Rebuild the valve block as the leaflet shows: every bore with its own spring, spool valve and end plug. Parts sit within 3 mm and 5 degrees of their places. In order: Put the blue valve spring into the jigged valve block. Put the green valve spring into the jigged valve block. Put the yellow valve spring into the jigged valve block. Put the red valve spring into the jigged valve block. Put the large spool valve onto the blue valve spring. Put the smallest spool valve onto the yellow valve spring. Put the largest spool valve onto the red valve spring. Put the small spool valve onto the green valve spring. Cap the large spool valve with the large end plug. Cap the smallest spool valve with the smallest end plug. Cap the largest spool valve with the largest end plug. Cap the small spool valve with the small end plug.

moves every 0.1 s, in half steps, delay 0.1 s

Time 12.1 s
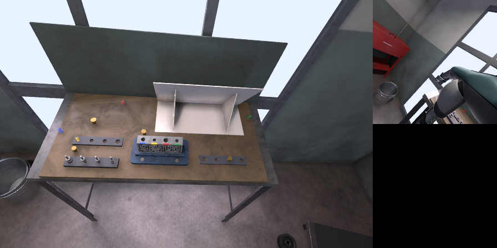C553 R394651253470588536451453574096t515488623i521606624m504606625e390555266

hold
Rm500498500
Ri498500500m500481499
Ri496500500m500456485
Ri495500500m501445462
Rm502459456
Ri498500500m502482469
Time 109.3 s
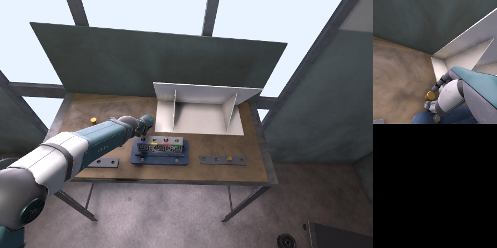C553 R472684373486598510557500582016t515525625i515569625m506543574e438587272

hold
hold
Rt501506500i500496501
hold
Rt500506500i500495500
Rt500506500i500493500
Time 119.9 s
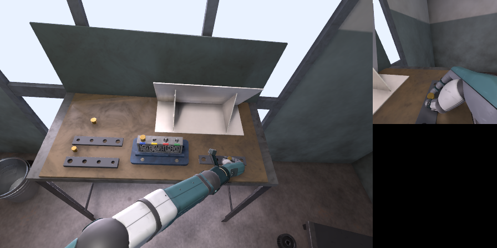C553 R566685343506568573600500491006t515530625i516560627m507543574e474607257

Rt501514495i502486494m500500497
Rt502518494i503482493
Rm500500497
R500496500m500500497
R499482498m500500497
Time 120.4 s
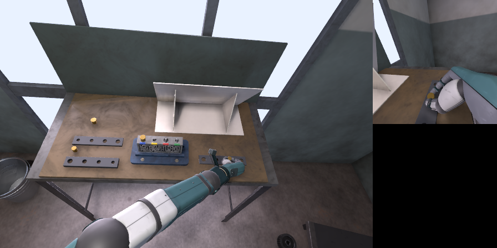C553 R566685343506568573600500491005t515531624i516559626m507543570e474607257

R494464499m500500497
R481444502500498500500
R463432504500496500500m500500497
R438430506500494500500
R417434507500492500500m500500497
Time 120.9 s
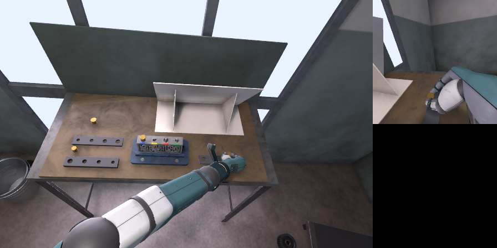C553 R560672344505568573600500493005t515531624i516559626m507544566e468594255

R405444509500490500500
R398452510498488501500
R396458511498488501500i502483494m500501498
R392462512500486500500
R390468513500486500500
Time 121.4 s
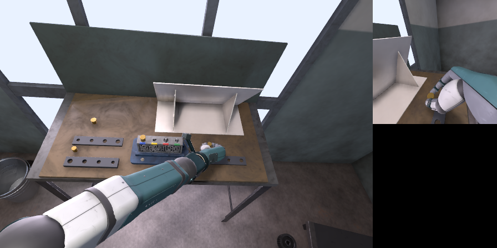C553 R534659345498568574600500503005t515531624i516559626m507544563e454575251

R388474513498486501500
R388478513498484501500
R386482514498484501500
R386488514500484500500
R389496514500484500500
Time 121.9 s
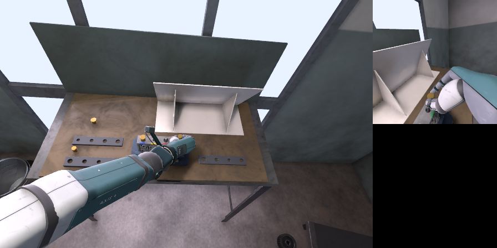C553 R505652348488568572599500516005t515531624i516559626m507545562e441565247

R406508511498486501500
R428518509498488501500
R459518507
R484512505
R494506502
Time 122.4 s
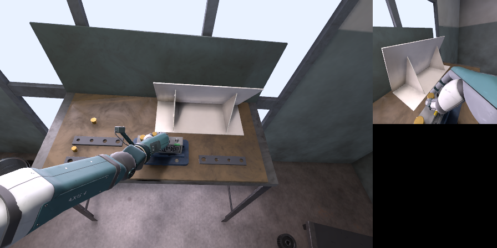C553 R487655350481568571597500526005t515531624i516559626m507545562e436563247

hold
hold
hold
hold
R501504502
R501508502
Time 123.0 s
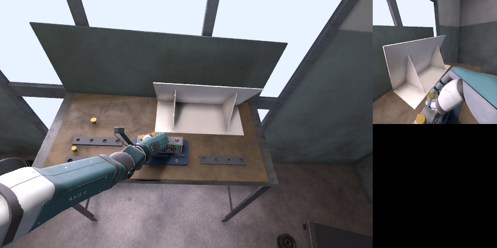C553 R487656350481568571597500526005t515531624i516559626m507545562e436563247

R503510500
R502510499
R500512500
R500512500
R500512500
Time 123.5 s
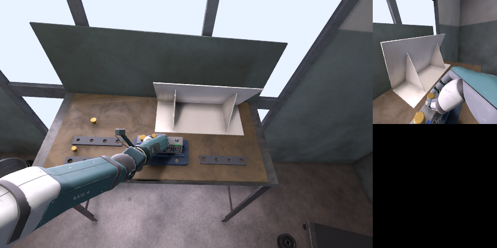C553 R487659350481568571597500526005t515531624i516559626m507545562e437564249

R500512500
R500512500
R500512500
R499512498
R500512500t503516495
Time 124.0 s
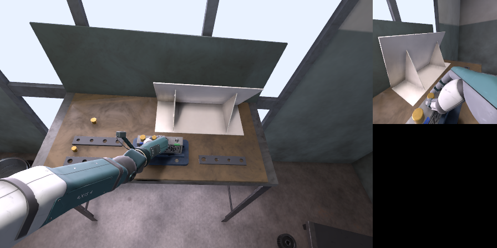C553 R487662350481568571597500526005t516532624i516559626m507545562e438566250

R500514500
R500516500
hold
hold
Rt499512496i502487495
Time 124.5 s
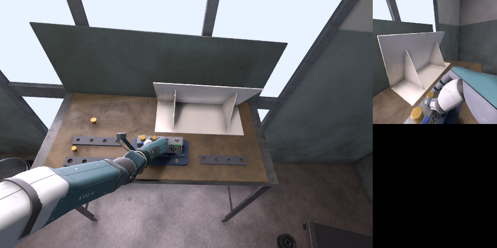C553 R487663350481568571597500526006t518531624i516559626m507545562e438566251

R498510501t500504499i501496499
R498508501t500499500i500501500
R498504501t500497500i499503500
R498486501t500495500i499505500
R492464503t499488500i499514499m500499505
R465448510500494500500t499492500m500499504
R434446519500488500500t498496500i500507500m499499507
R411466530500484500500i500501500m499500506
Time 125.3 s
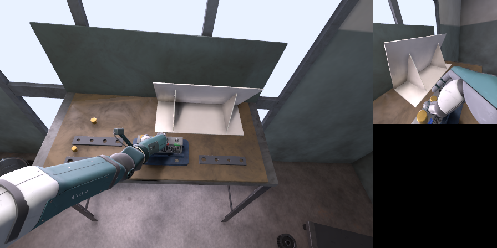C553 R482655352479568570596500529022t517521624i515573625m507544566e433562247

R398492535500480500500t499501500m500500506
R393512539500480500500m500500502
R391522540500480500500m500500502
R393532539500480500500m500500502
R396538539501480502500
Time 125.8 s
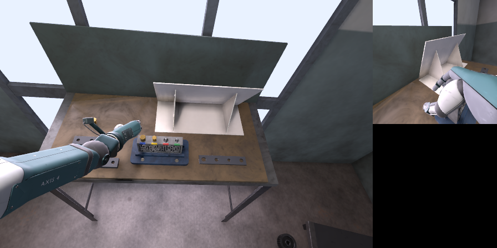C553 R455655361467568565589500545021t516522624i515572625m506543573e426563251

R399544540501482502500
R403548541500482500500
R408556542500482500500
R420560541500486500500
R439554533501490502500
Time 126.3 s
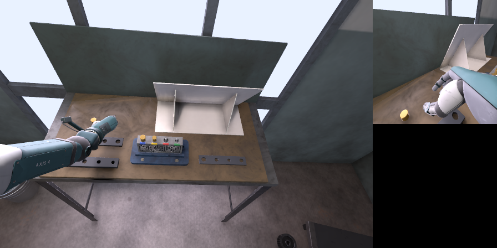C553 R430669372457568559580500560021t516522624i515572625m506543574e420572264

R462542523501494502500
R482522512
R492508503500498500500
hold
hold
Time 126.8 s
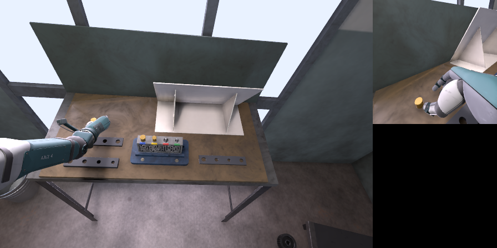C553 R422676376454568557578500563021t516522624i515572625m506543574e419577269

hold
hold
hold
R503500500
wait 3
R490510510500498500500
R482522522500496500500
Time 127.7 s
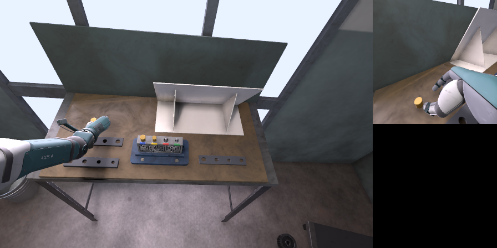C553 R422676376454568557578500563021t516522624i515572625m506543574e419577270

R474532531500496500500
R472534532500496500500
R477526526500496500500
R485518517
R493510511
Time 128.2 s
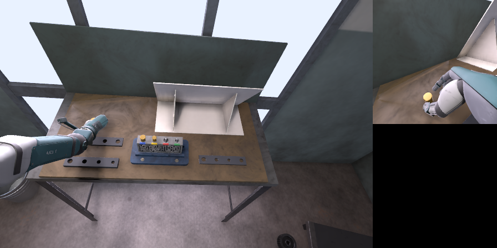C553 R416684384452568555575500566021t516522624i515572625m506543574e417585276

R497504505
hold
R500500500502500499500
R500500500
R500500500500500500500
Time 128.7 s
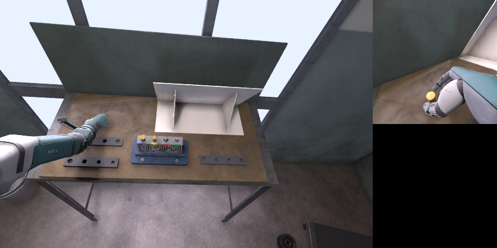C553 R415685385451568555575500566021t516522624i515572625m506543574e416586276

Rt499504500i500496500
hold
R500500500t500504500i500496500
Rt500504500i500496500
Rt500504500i500496500
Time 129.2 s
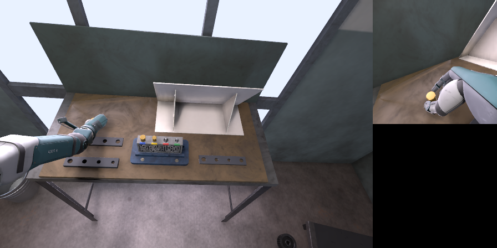C553 R415685385451568555575500566014t515526624i515568625m506543574e416586276

Rt500504500i500495500
Rt500504500i500495500
Rt500499500i500498500
Rt501505498i501494498m500500499
Rt501512496i502488496m500500497
Rt502518495i503485495
Rm500500497
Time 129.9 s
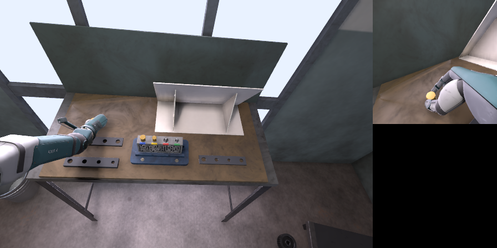C553 R415685385451568555575500566009t515530624i516563625m506543572e416586276

R500496500i502485495m500500497
R500482500m500500497
R503466498t501515495m500500497
R517448492500502500500
R534436485500506500500m500500497
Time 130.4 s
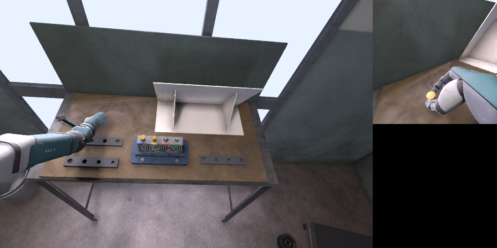C553 R417678384452568555575500566008t515530624i515563625m507543567e417582273

R557434475500510500500
R574438467500512500500m500500497
R585446463500514500500
R591454461500516500500
R594462461498516501500m500501499
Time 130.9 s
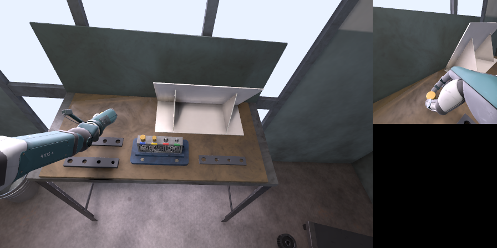C553 R437663376459568561583500556008t515530624i515563625m507543564e423570262

R594466461498518501500
R596470460500518500500
R599472457499518498500
R600476459499518498500
R600480459500518500500
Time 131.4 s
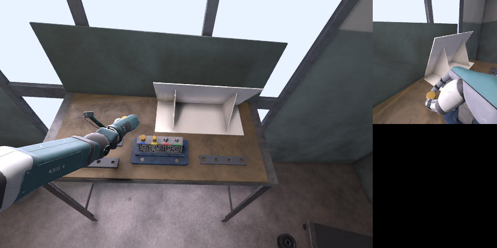C553 R462655365469568567591500542009t515530624i515563625m507544563e429565253

R600482456500518500500
R602486455500518500500
R602492458500518500500
R599498460500518500500
R584510464500516500500
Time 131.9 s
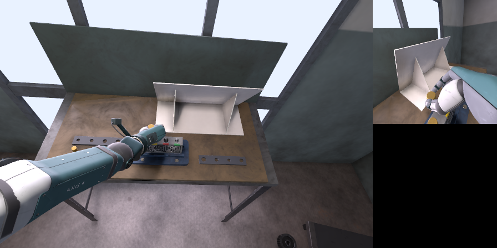C553 R489652354481568571597500526009t515530624i515563625m507544563e436564248

R562518471500512500500
R536516484
R515510493
hold
hold
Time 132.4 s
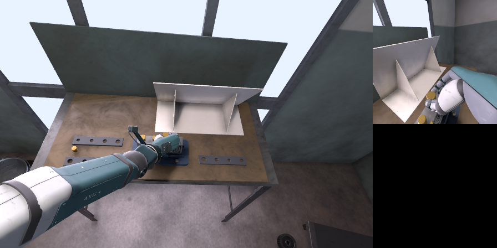C553 R497655350485568572598500520009t515530624i515563625m507544563e440565248

hold
R502500499
R503504500500500500500
R503508500
R501510502
R500512500
R500512500
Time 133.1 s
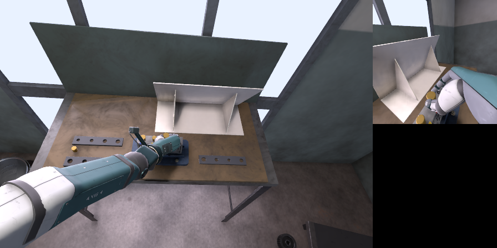C553 R498657350485568572598500520009t515530624i515563625m507544563e441566249

R500512500
R500510500
R500510500
R500510500t502516495m500501499
R500512500
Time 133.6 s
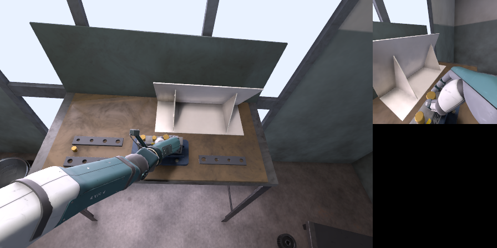C553 R498660350485568572598500520009t515530624i515563625m507544563e442568251

R500512500
R500512500
R499514498
R500516500
hold
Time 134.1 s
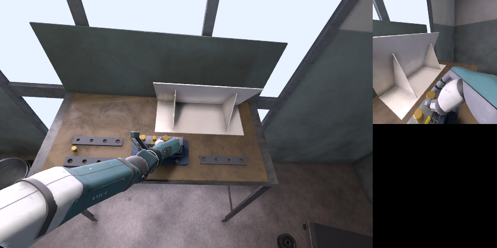C553 R498662350485568572598500520009t517530624i516563625m507545562e442569252

R500512500
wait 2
Rt500508498i501493498
R500510500t499500500i500499500
Rt500498500i500502500
R501502502t499496500i500504500
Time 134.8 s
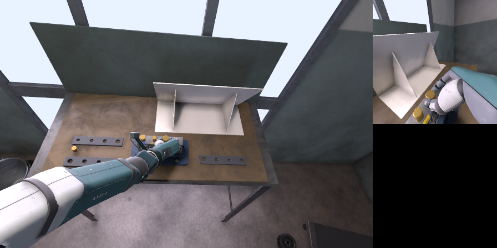C553 R498663350485568572598500520011t517528624i516564625m507545562e442569252

R500486500t500496500
R494466499
R469448494500496500500t499498500i499502500m500499504
R442444488499492498500t499498500i500502500m500499506
R418460481499488498500t498498500
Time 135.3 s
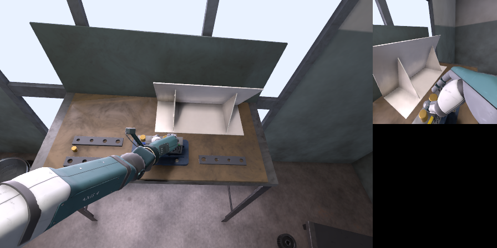C553 R492654349483568571597500523017t517524624i515569625m507544566e437563246

R404480479497486500500i500502500m500500506
R398496481498484501500m500500506
R394506482498484501500m499499505
R394512482498482501500
R392518483497482500500
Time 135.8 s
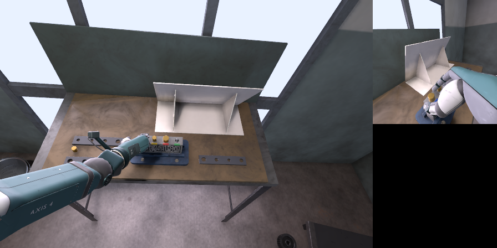C553 R465652343474569567593500536019t515523624i515571625m506543574e427556238

R394522485499480498500m500500501
R395526486500480500500
R396532488498480501500
R396536491498480501500
R398540494498480501500
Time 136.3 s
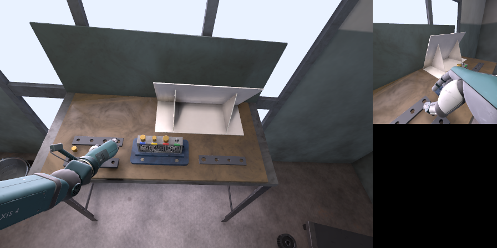C553 R438660339463570561585500552019t515523624i515571625m506543574e420555238

R401544497498478501500
R406550501500480500500
R417556505500482500500
R438550509500486500500
R460538511500492500500
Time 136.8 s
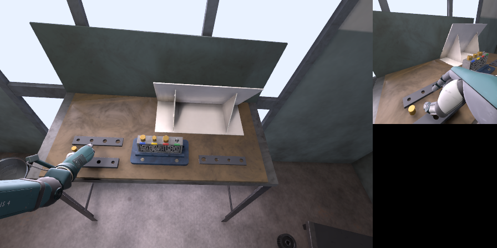C553 R416673339454571554576500565019t515523624i515571625m506543574e416560249

R479522506500496500500
hold
hold
hold
R490512513500498500500t500499500i500501500
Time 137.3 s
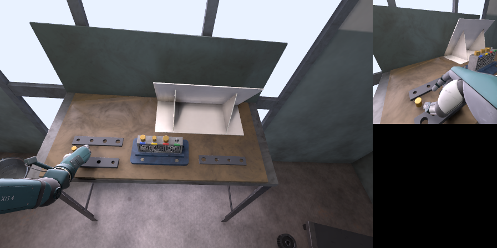C553 R413676340453571553574500567019t515523624i515571625m506543574e415562252

R480524523500496500500t500504500i500497500m500500499
R474534528498494501500t500501500i500499500m500501500
R471534528500494500500t500505499i500495499m500500499
R476528524500494500500t500499500i500501500m500500501
R482520516t500505499i500495499m500500499
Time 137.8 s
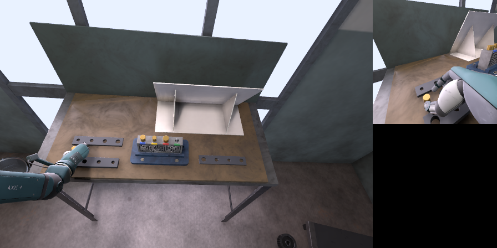C553 R407684347450571550571500571015t516526624i516568625m506543574e413569261

R489510509t501511498i501490498m500500497
R495506504t501515496i502485496
Rt499494501i499505501m500500502
R500500500500500500500t499490502i499508502m500500502
Rt499489502i498509502m500500502
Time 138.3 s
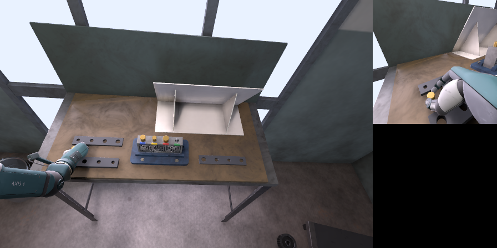C553 R406685348450571550570500571013t515527624i516567625m506543573e413570263

Rt500496501i499504501m500500501
Rt500506500i500495500
hold
Rt500507500i500493500
Rt500505500i500494500
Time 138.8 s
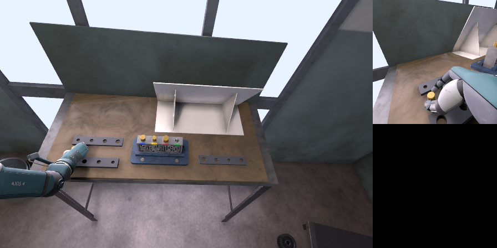C553 R406685348450571550570500571010t515529624i515565626m506543574e413570263

Rt500504500i500494500
Rt500504500
Rt500504499i501495499
Rt501510497i502489496m500500498
Rt501516494i503483493m500500497
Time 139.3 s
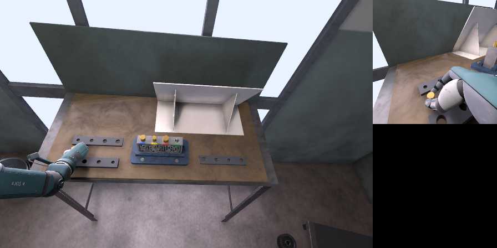C553 R406685348450571550570500571006t515531625i516562626m506543574e413570263

Rt502517494i503483494m500500497
Rt502518494m500500497
Rm500500497
R500496500i502483494m500500497
R500482500m500500497
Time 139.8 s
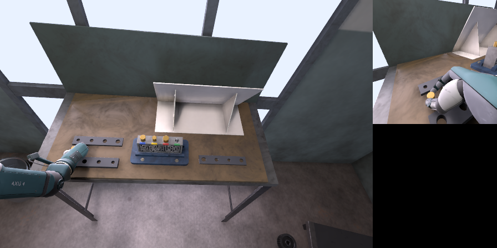C553 R406685348450571550570500571005t515532624i516561625m506543569e413570263

R504464499
R521446501500504500500m500500497
R542434502500508500500
R567432501500514500500m500500497
R584436500500518500500
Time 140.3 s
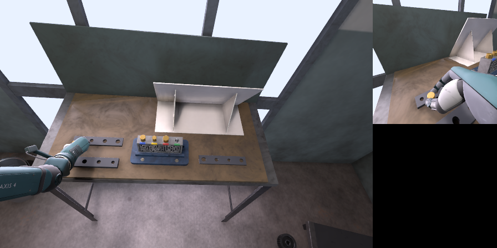C553 R414671348453570553575500567005t515532624i516561625m506544565e415562252

R595444501500518500500
R602450500500520500500m500501499
R607456502500520500500
R609460503499520498500
R611464501499520498500
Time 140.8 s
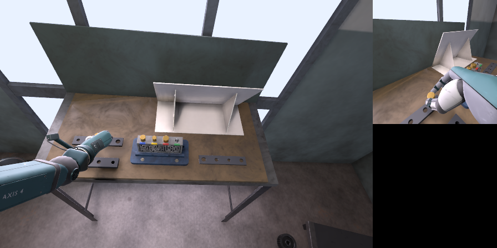C553 R441657349463571560585501552006t515532624i515561625m507545563e421557243

R612466500500520500500
R612470500502520499500
R612474500502520499500
R615480500500520500500
R615482500500518500500
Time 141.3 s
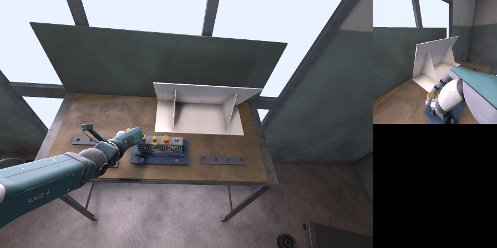C553 R470650350474571566593501536006t515532624i515561625m507545563e429558242

R615486500500518500500
R615492500500518500500
R615502500502516499500
R610514500500516497500
R587530497500512500500
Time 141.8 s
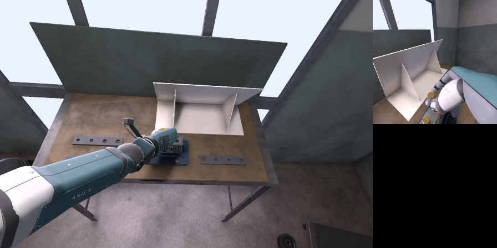C553 R500649350485571569598500521006t515532624i515561625m507545563e439564246

R559540497500508500500
R532532498
R512516498
hold
hold
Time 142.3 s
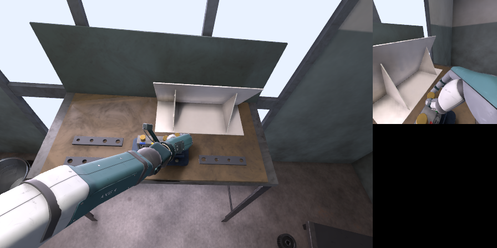C553 R508655350488571570599500517006t515532624i515561625m507545563e444568250

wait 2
R502502499
R503506500500500500500
R504508502
R501510502
R500510500
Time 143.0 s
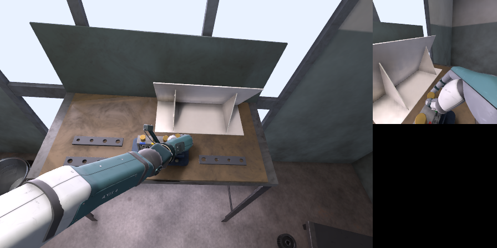C553 R509657350488571570599500517006t515532624i515561625m507545563e445569250

R500512500
R500512500
R500512500
R500512500
R500512500
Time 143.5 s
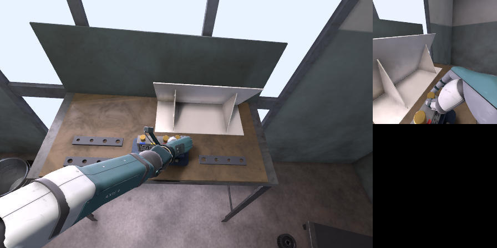C553 R509660350488571570599500517006t515532624i515561625m507545563e446570252

R500510500
R500512500
R502512499
R502514499500500500500
R500516500
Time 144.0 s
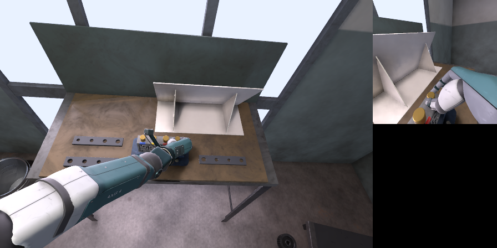C553 R509662350488570570599500517006t517532624i516561625m507545563e447571252

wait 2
Rt500513496i502488496
R500510500t500504499i501496499
Rt500499500i500501500
R500506500t500497500i499503500
R499488498t499495500i499505500
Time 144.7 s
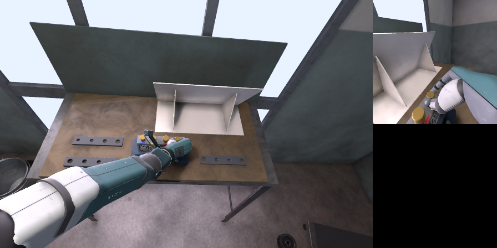C553 R509663350488570570599500517008t517530624i516562625m507545563e447571252

R496468495t499490500i499512500m500500502
R489440483t499493500m500499507
R480424468t499496500i500506500m500500507
R470424452t499499500i500501500m500500506
R465436446i500499500m500500505
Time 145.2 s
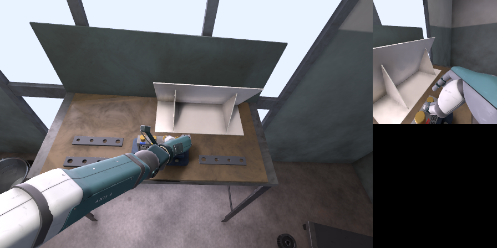C553 R506650345488571570599500517022t516521624i515573625m507544570e439562243

R467458452
R474478464498500501500
R485490481
hold
R498500501500500500500
